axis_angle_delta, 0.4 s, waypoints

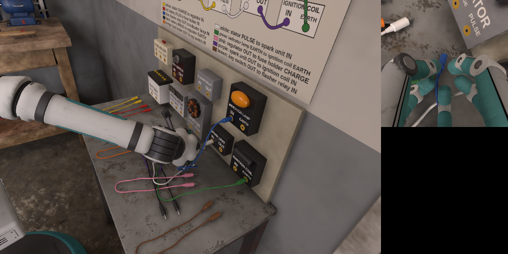R 634 -317 47, 68 32 -65, 23 -95 -23, 25, tips 0 -21 147, 19 -6 147, 14 16 147, -12 17 147, -20 -6 147. Base. Camera 216 -711 553, 59 55 -59, 71 -70 5

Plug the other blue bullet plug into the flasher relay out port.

position: 0.1 0.0 -0.4; rotation: 0.68 0.72 0.18 0.3; gripper: 2.6; thumb: 0.0 0.0 0.0; index: 0.0 0.0 -0.1; middle: -0.2 0.3 0.0; ring: 0.0 0.0 -0.1; little: 0.0 0.0 -0.1
base: 0.0 0.0 0.0
